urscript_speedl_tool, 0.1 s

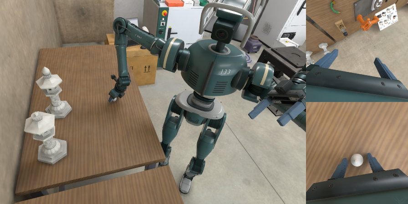R -175 902 964, -35 90 25, 59 0 80, 60. L 361 383 375, -72 50 -49, 7 -65 -76, 110. Base. Camera 1770, 7 69 72, 100 -10 0

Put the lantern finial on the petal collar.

speedl(in_tool([-0.004, -0.001, 0.004, 0.00, 0.00, 0.00]), a=5) # right
rq_move(209) # right
speedl(in_tool([0.000, 0.000, 0.000, 0.00, 0.00, 0.00]), a=5) # left
rq_move(0) # left
set_base([0.000, 0.000, 0.00])
